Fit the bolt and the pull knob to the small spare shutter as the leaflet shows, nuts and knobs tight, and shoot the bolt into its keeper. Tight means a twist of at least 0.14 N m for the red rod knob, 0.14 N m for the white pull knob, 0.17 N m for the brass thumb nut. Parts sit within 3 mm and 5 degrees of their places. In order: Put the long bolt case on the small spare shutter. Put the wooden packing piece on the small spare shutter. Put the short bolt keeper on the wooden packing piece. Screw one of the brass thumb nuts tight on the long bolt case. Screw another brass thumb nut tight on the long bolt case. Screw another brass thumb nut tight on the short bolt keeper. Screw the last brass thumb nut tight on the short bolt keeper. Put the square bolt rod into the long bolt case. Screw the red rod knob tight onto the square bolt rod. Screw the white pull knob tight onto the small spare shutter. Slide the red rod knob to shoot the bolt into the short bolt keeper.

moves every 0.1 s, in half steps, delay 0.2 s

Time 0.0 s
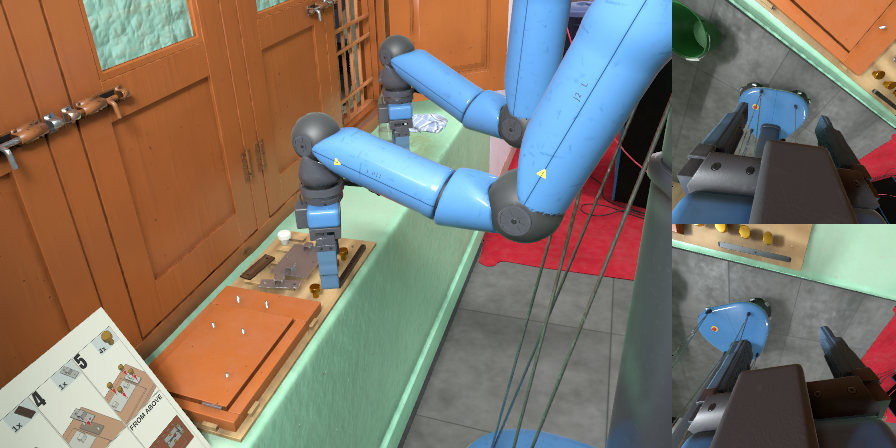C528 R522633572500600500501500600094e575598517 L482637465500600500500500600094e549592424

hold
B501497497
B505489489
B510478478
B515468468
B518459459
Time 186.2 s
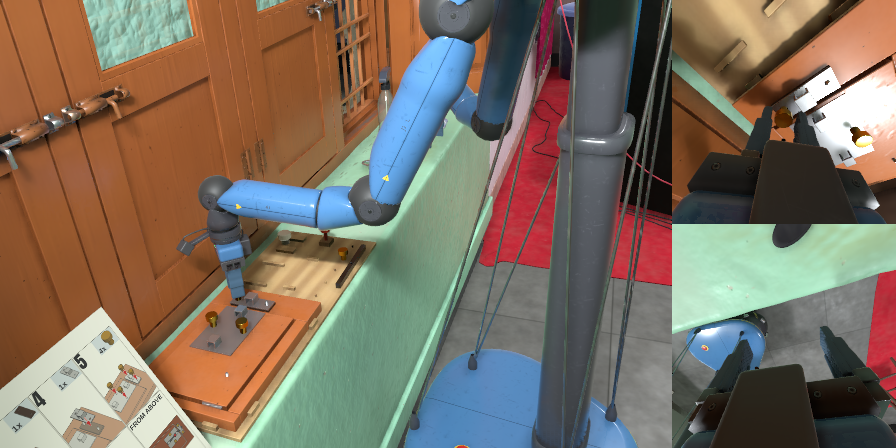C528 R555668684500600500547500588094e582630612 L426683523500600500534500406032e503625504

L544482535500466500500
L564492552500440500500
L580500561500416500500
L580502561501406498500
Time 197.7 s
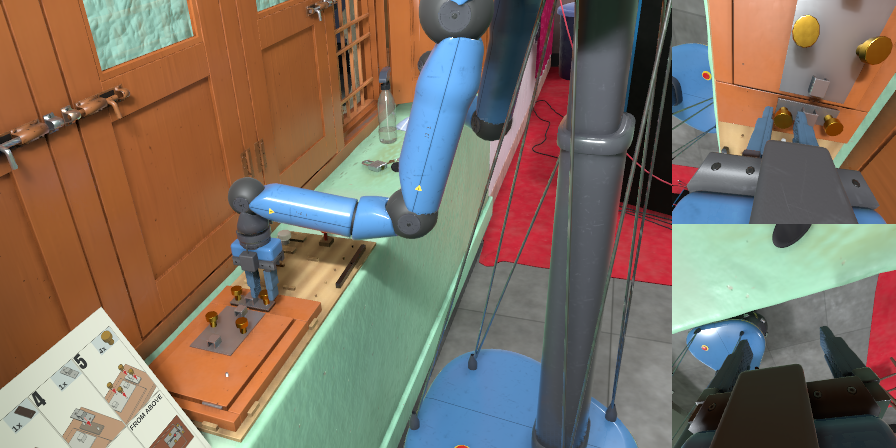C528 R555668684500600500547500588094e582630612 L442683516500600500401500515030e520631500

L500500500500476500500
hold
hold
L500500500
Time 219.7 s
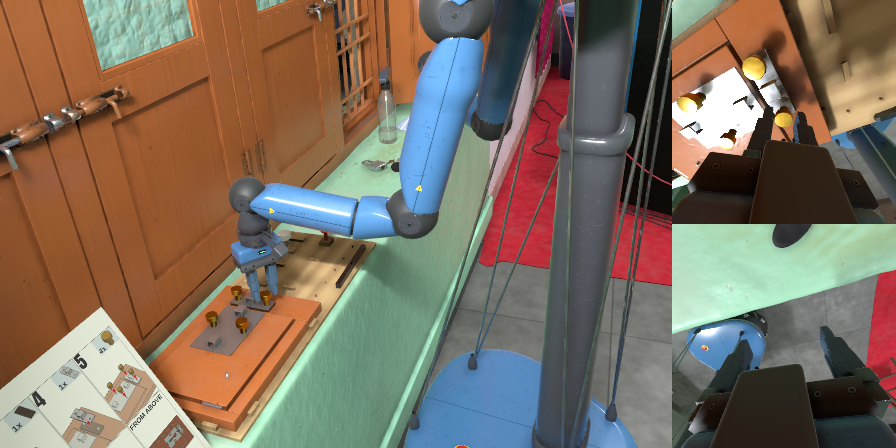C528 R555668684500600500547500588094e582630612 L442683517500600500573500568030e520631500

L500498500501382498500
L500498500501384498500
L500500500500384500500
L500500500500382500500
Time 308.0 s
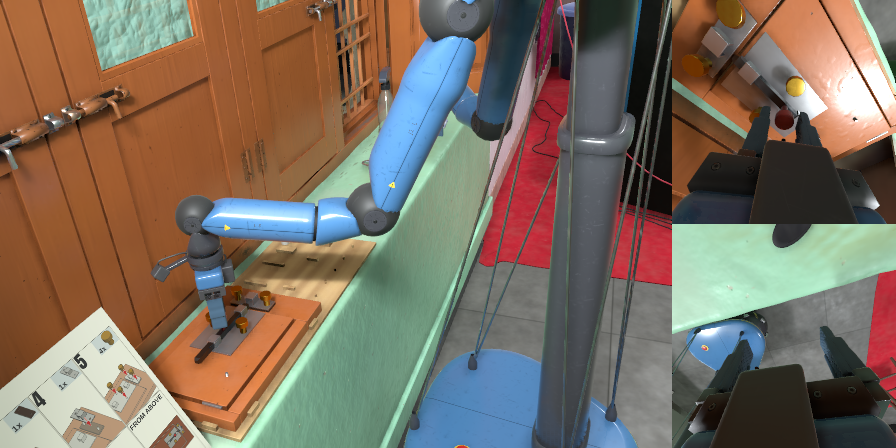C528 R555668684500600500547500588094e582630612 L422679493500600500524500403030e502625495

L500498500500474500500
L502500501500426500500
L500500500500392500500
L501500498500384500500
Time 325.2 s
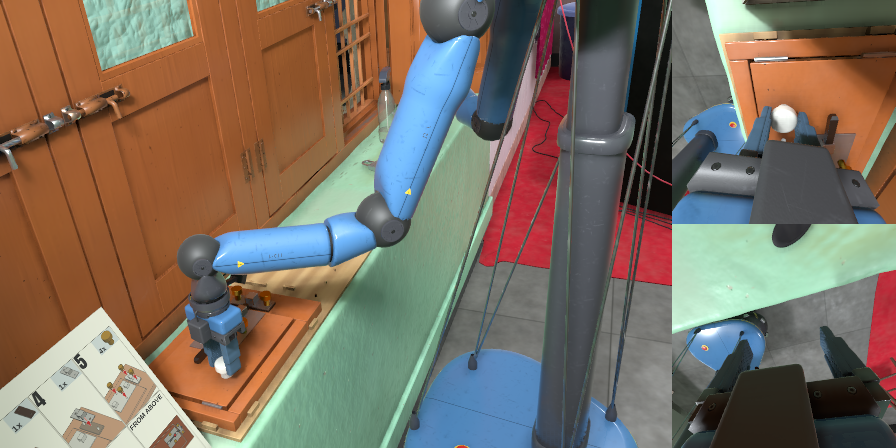C528 R555668684500600500547500588094e582630612 L429684463500600500434500575034e506626485

L500506500500620500500
L500506500500618500500
L499506502500620500500
L499506502500620500500
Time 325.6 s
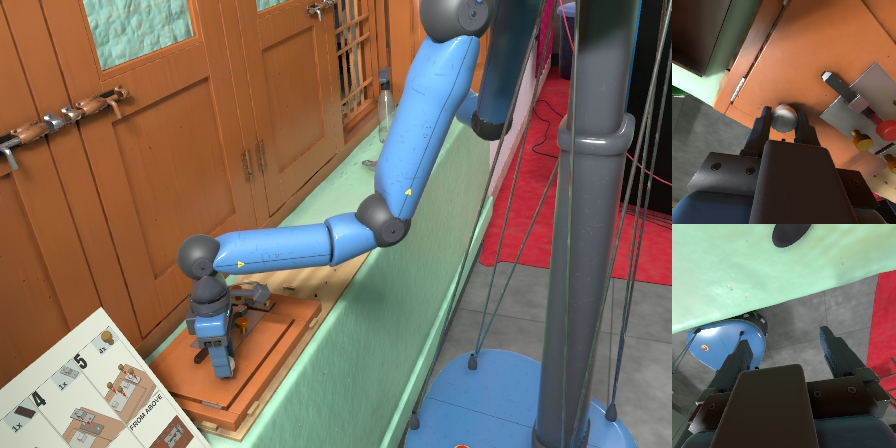C528 R555668684500600500547500588094e582630612 L429684463500600500518500598034e506626485

L499506502500620500500
L500506500500620500500
L500506500500618500500
L500506500500618500500
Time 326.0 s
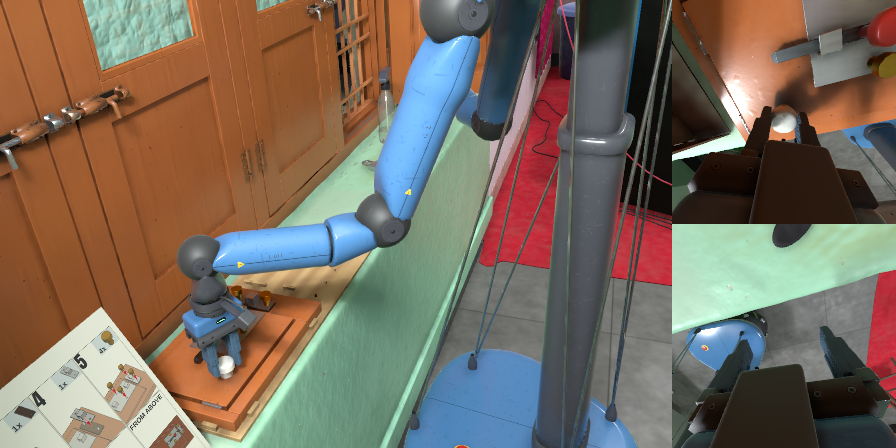C528 R555668684500600500547500588094e582630612 L429684463500600500589500546034e506626485

L499506502500620500500
L499506502500620500500
L500506500500620500500
L500506500500612500500
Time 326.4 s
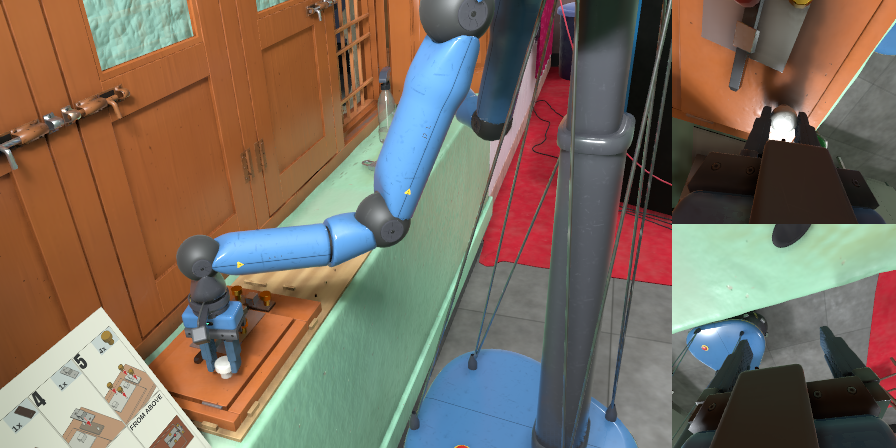C528 R555668684500600500547500588094e582630612 L429684463500600500592500460034e505626485

L502506501500570500500
hold
L502506501500504500500
hold
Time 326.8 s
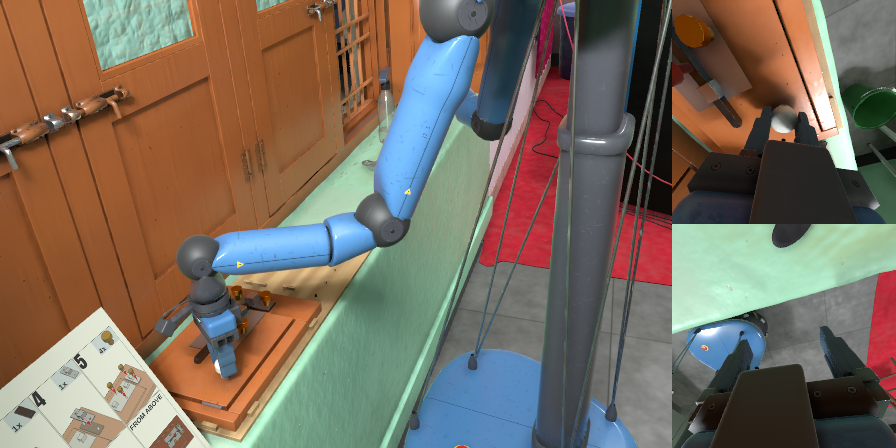C528 R555668684500600500547500588094e582630612 L429684463500600500550500413034e506626485

L502506501500502500515
L502506501501502498507
L502506501501500498500
hold
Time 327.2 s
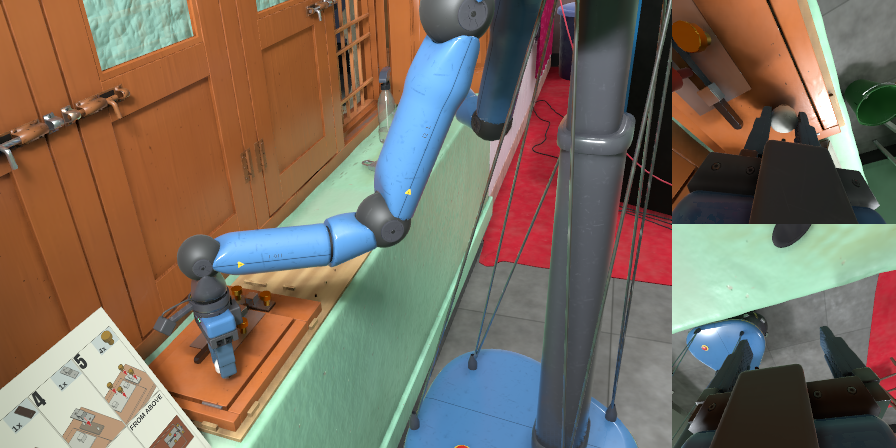C528 R555668684500600500547500588094e582630612 L429684463500600500548500413041e506626485

hold
hold
L500498500500492500500
L500500500500450500500
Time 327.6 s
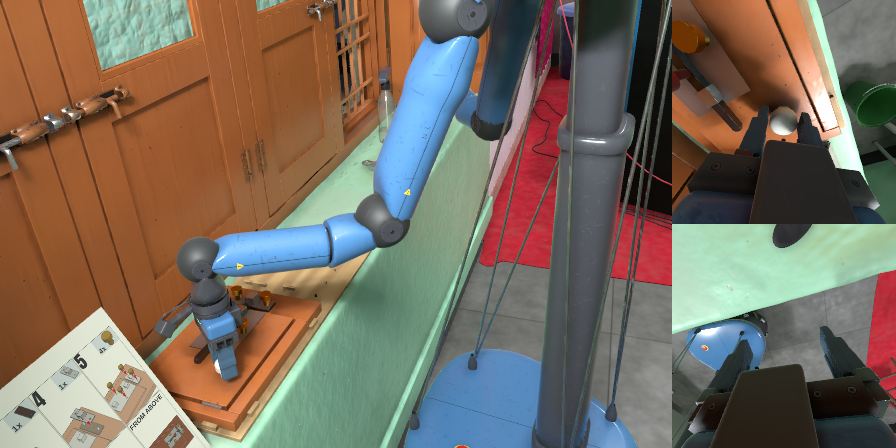C528 R555668684500600500547500588094e582630612 L429685463500600500549500413041e506626485

L500500500500406500500
L500498500500386500500
L500498500500382500500
L500498500500382500500
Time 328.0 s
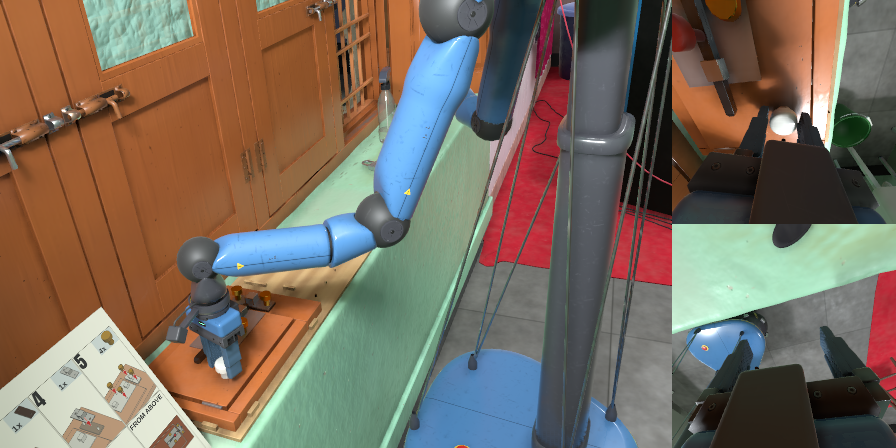C528 R555668684500600500547500588094e582630612 L429684463500600500589500455041e506626485

L500498500500382500500
L500500500500382500500
L502500501500382500500
L502500501500382500500
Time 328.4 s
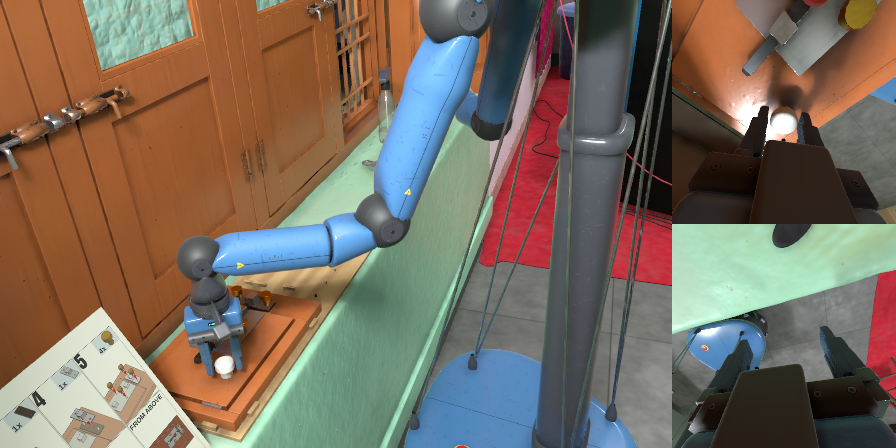C528 R555668684500600500547500588094e582630612 L429684463500600500591500542041e506626485

L500498500500382500500
L500498500500382500500
L500498500500382500500
L500500500500382500500
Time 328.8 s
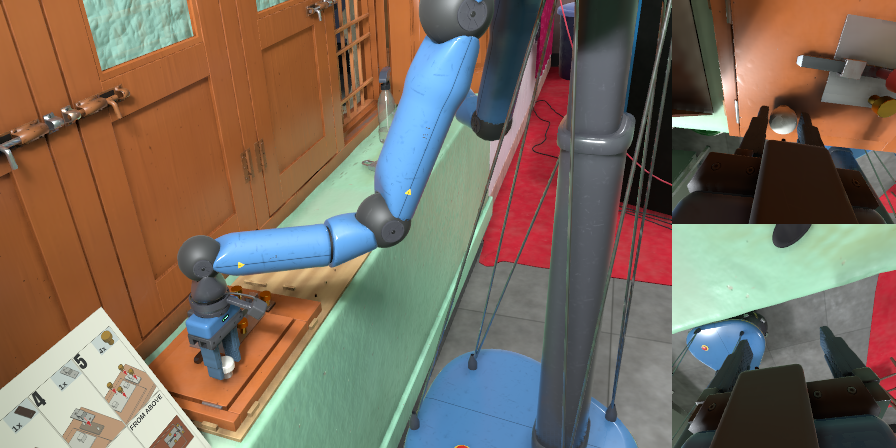C528 R555668684500600500547500588094e582630612 L429684463500600500523500597041e506626486

L500500500500382500500
L500500500502382501500
L500500500502382501500
L500500500500382500500
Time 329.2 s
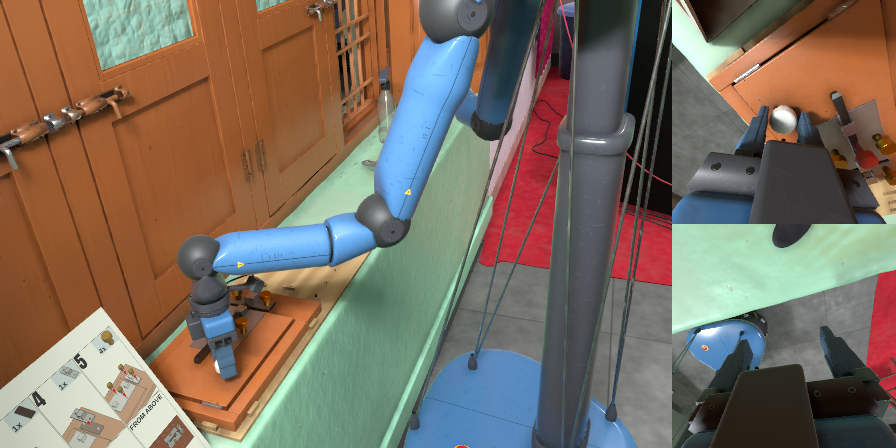C528 R555668684500600500547500588094e582630612 L429684463500600500438500579041e506626486

L498500499500382500500
L500500500500382500500
L501500498500382500500
L500500500500382500500
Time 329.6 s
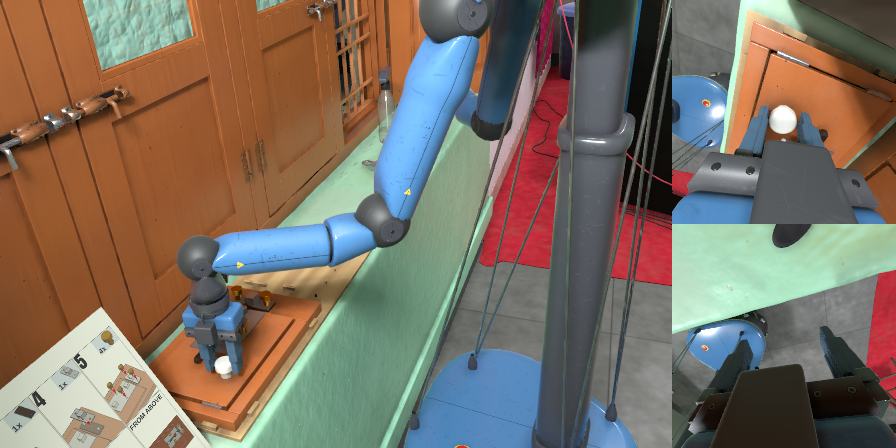C528 R555668684500600500547500588094e582630612 L429684463500600500400500501041e506626486

L500500500500390500460
L500498500500432500500
hold
hold
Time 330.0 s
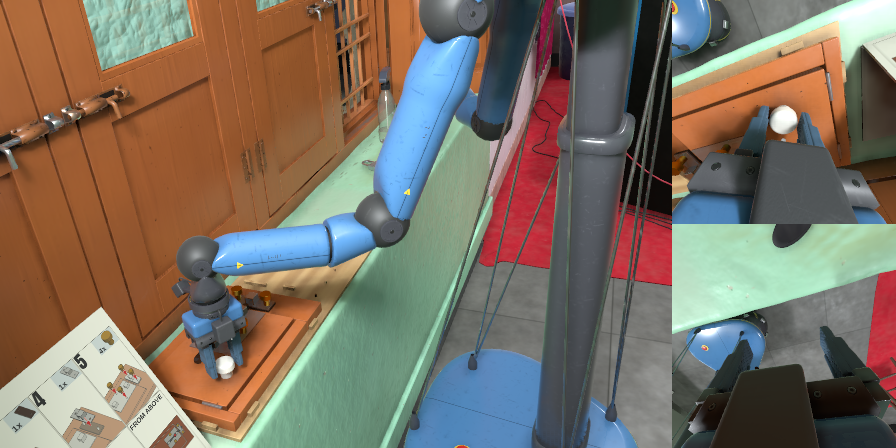C528 R555668684500600500547500588094e582630612 L429684463500600500426500433041e505626485

L500500500
hold
L500500500500508500500
L500500500500550500500
L500500500500594500500
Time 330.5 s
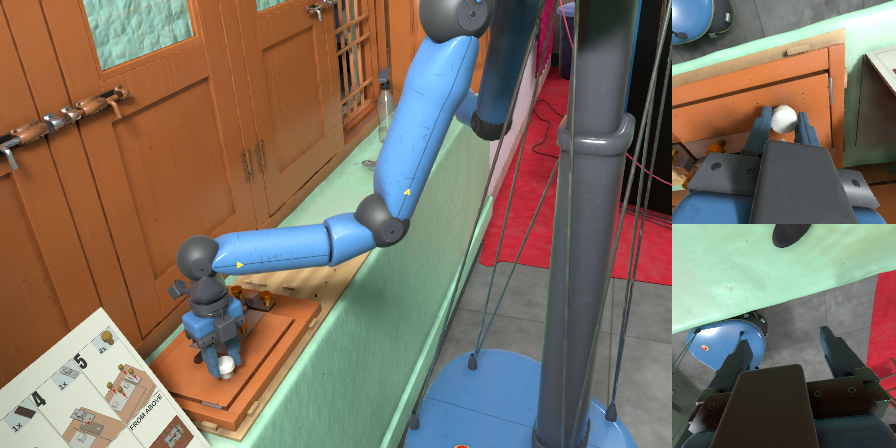C528 R555668684500600500547500588094e582630612 L429684463500600500426500433034e505626485

L500500500502614501500
L500500500502618501500
L500500500500618500500
L498500499500618500500
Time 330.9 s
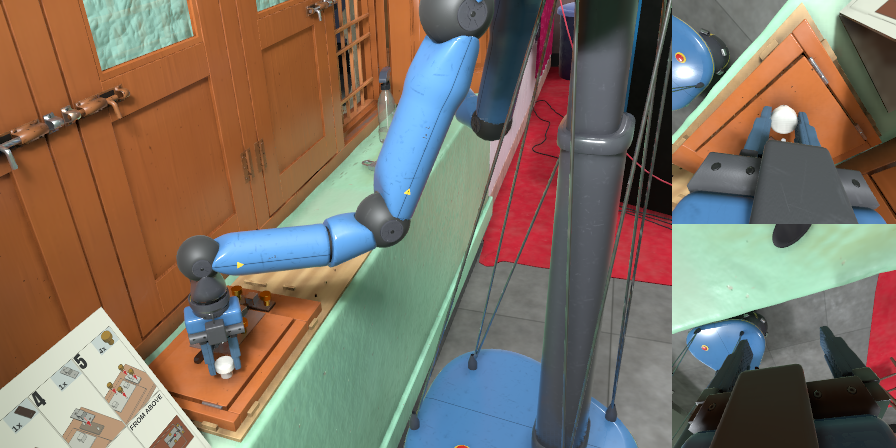C528 R555668684500600500547500588094e582630612 L429684463500600500400500496034e506626485

L499500497500618500500
L499500497499618502500
L498500499499618502500
L498500499500618500500
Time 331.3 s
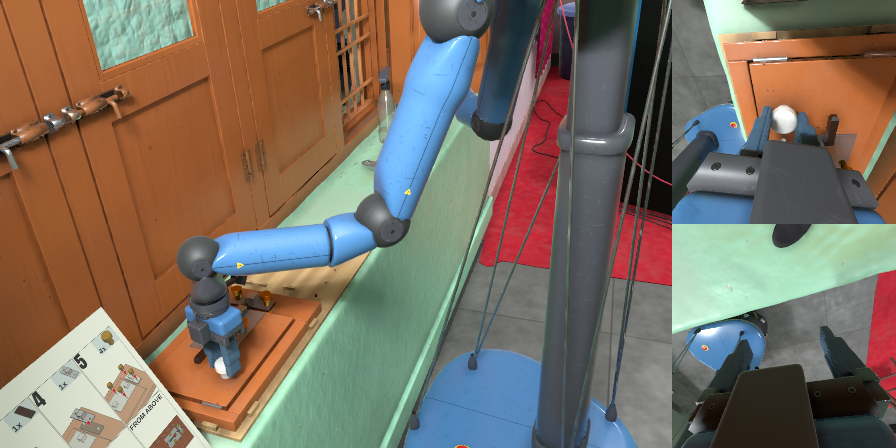C528 R555668684500600500547500588094e582630612 L429684463500600500435500576034e506626485

L498500499500618500500
L498500499500618500500
L498500499500618500500
L497500501500618500500
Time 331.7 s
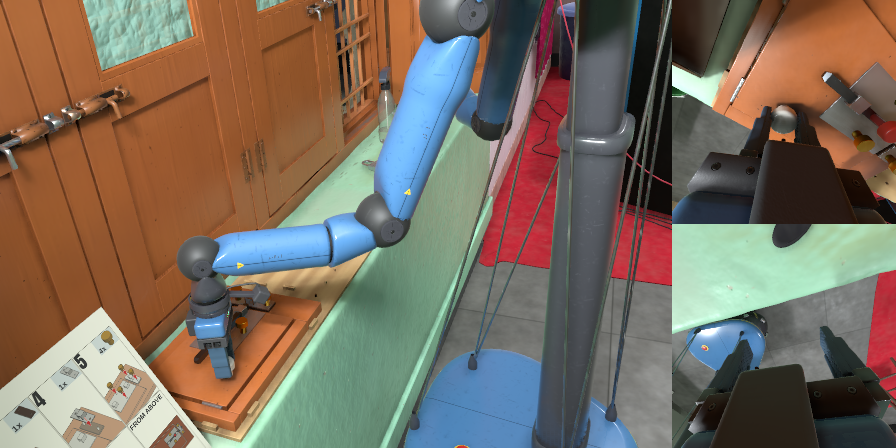C528 R555668684500600500547500588094e582630612 L429684463500600500519500598034e506626485

L499500502502618501500
L499500502502618501500
L499500502500618500500
L499500502500618500500
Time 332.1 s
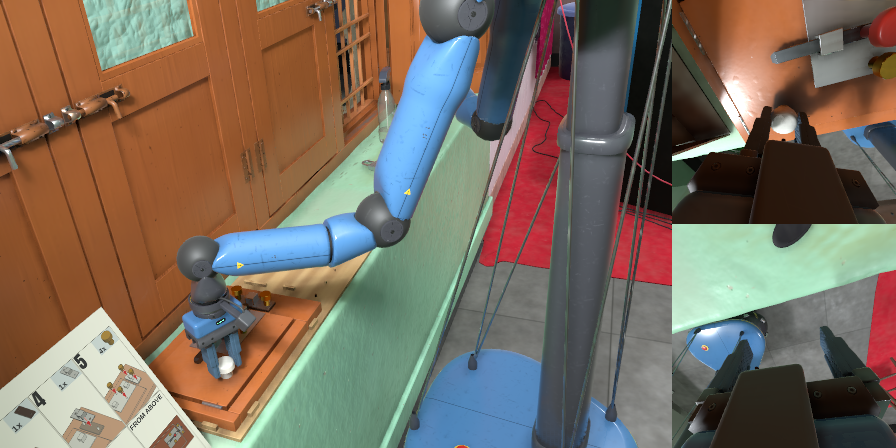C528 R555668684500600500547500588094e582630612 L429684463500600500589500547034e506626485

L499500502500618500500
L499500502500618500500
L502500501500620500500
L502500501500610500500
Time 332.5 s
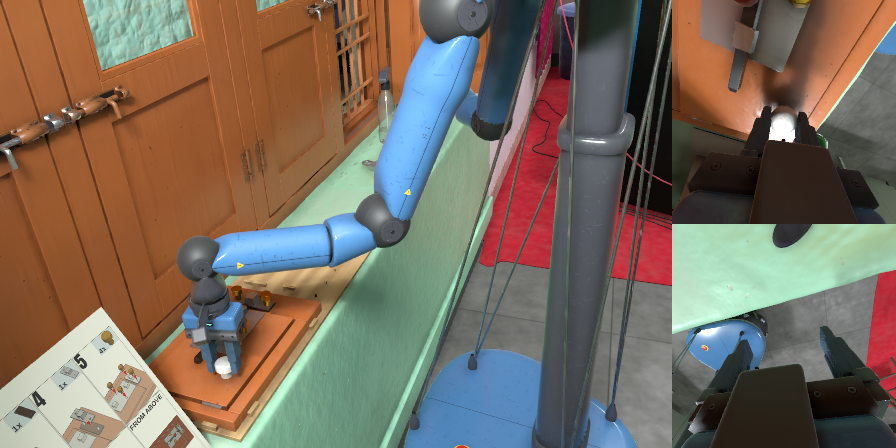C528 R555668684500600500547500588094e582630612 L429684463500600500592500460034e506626485

L502500501500568500500
hold
hold
hold
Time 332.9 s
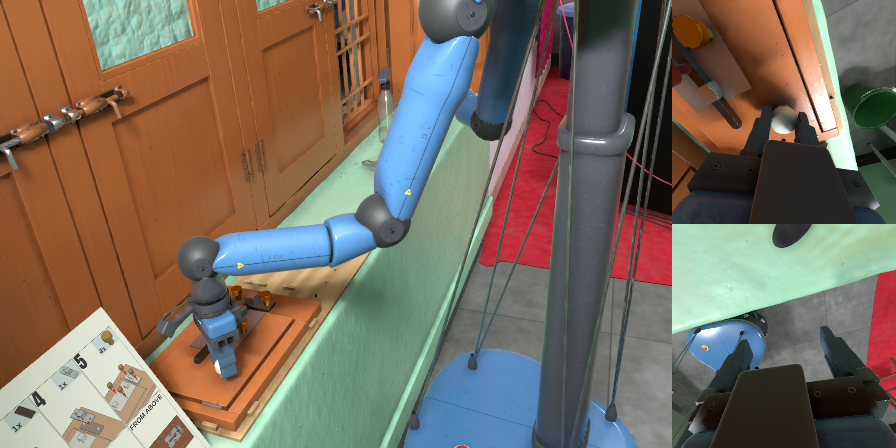C528 R555668684500600500547500588094e582630612 L429684463500600500549500413034e506626486

L502500501500500500515
L502500501500500500507
hold
hold
L500500500500474500500
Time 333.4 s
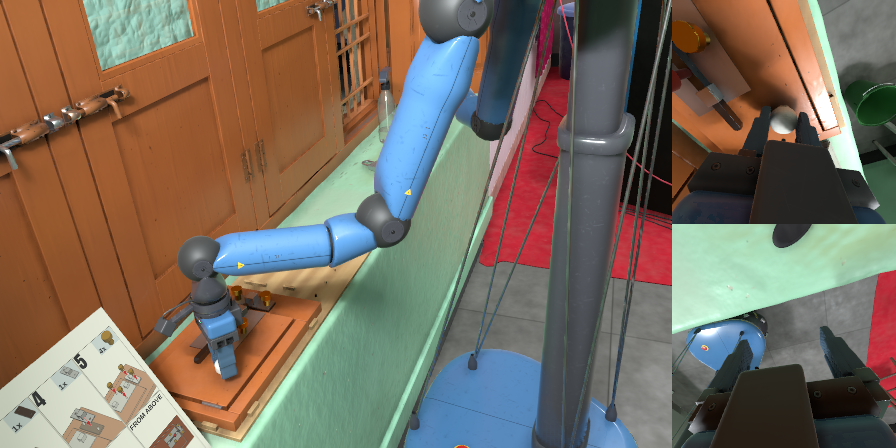C528 R555668684500600500547500588094e582630612 L429685463500600500549500413049e506626486

L500500500500426500500
L498498499500392500500
L498498499502384501500
L500500500502382501500
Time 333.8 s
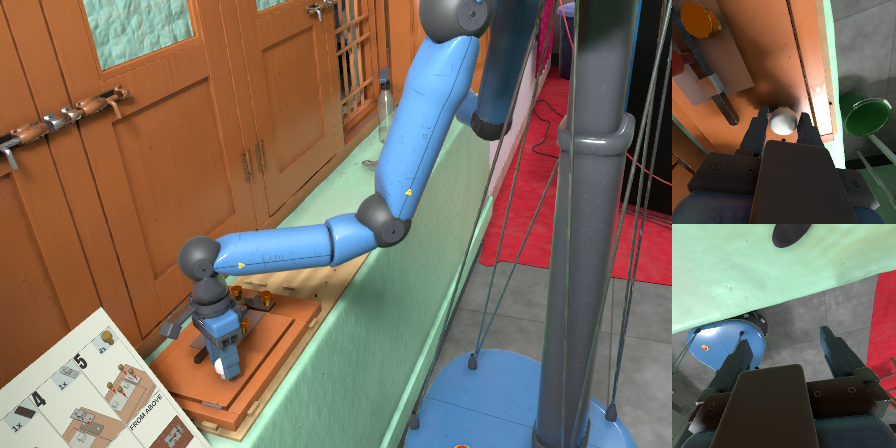C528 R555668684500600500547500588094e582630612 L429685463500600500577500436041e506626486

L502500501500382500500
L500500500501382498500
L500500500501382498500
L500498500500382500500
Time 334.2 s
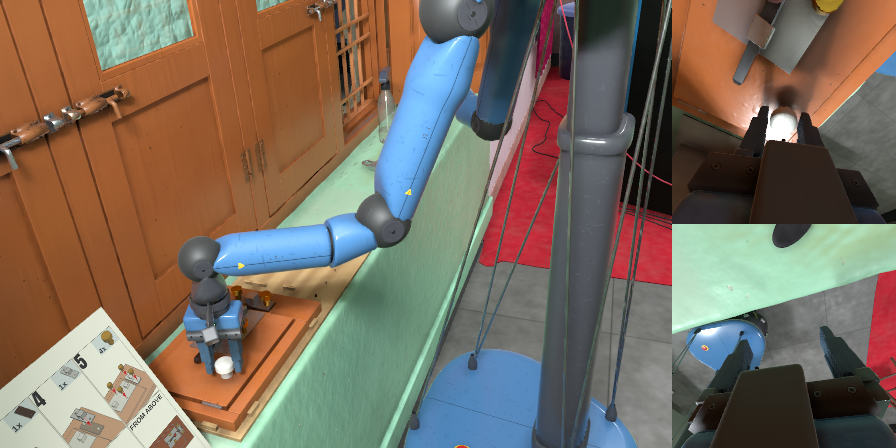C528 R555668684500600500547500588094e582630612 L429684463500600500598500521041e506626485

L500498500500382500500
L500500500500382500500
L500500500500382500500
L500500500500382500500
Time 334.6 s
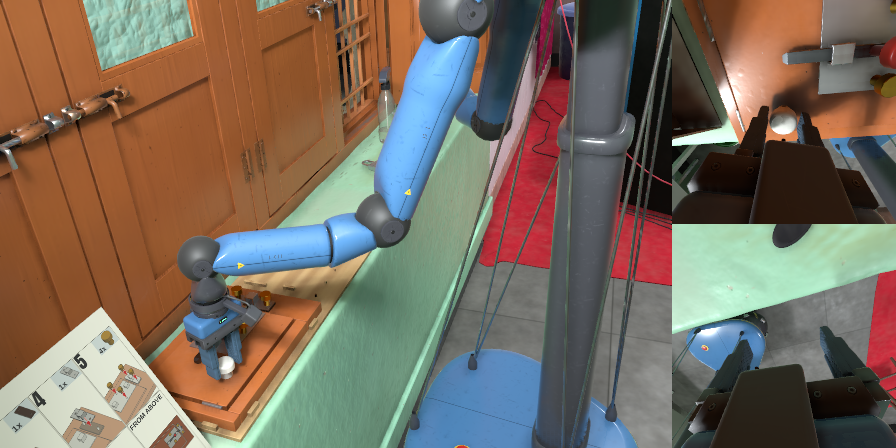C528 R555668684500600500547500588094e582630612 L429684463500600500545500590041e506626485

L500500500500382500500
L500498500500382500500
L500498500500382500500
L500500500500382500500
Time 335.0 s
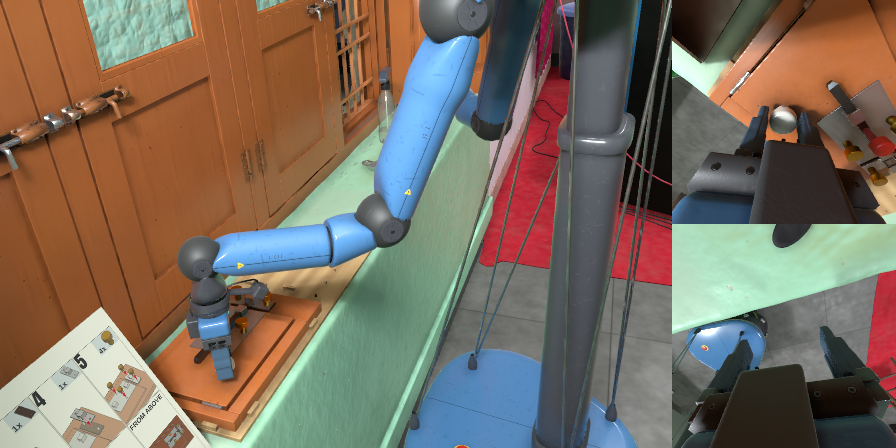C528 R555668684500600500547500588094e582630612 L429685463500600500458500591041e506626486

L500500500500382500500
L500500500500382500500
L500500500502382501500
L500498500500382500500
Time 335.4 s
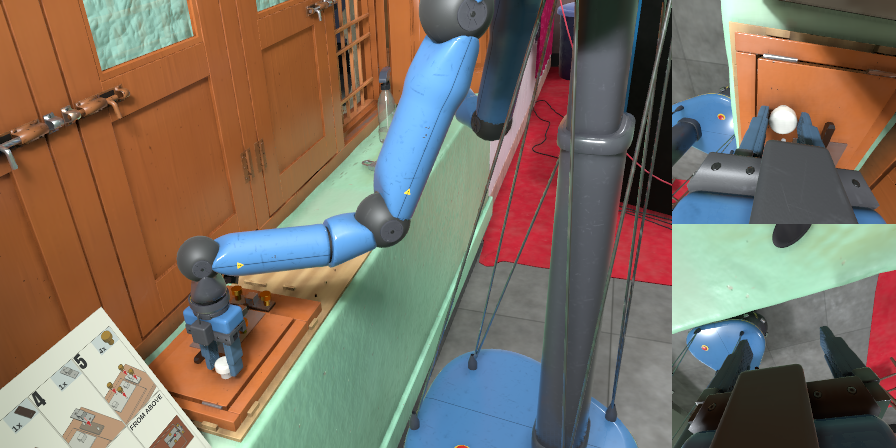C528 R555668684500600500547500588094e582630612 L429684463500600500403500523041e505626486

L501498498500382500500
L500500500500410500460
L500500500500458500500
hold
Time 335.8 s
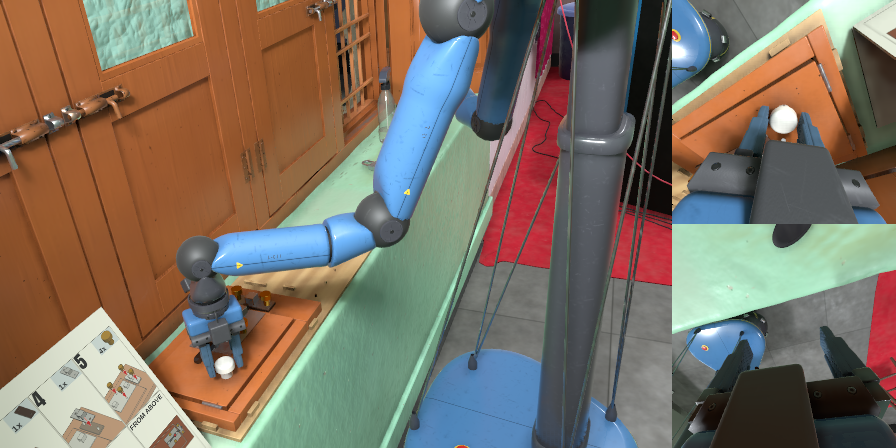C528 R555668684500600500547500588094e582630612 L429684463500600500420500440041e505626485

hold
L500500500500500500500
hold
L500500500500526500500
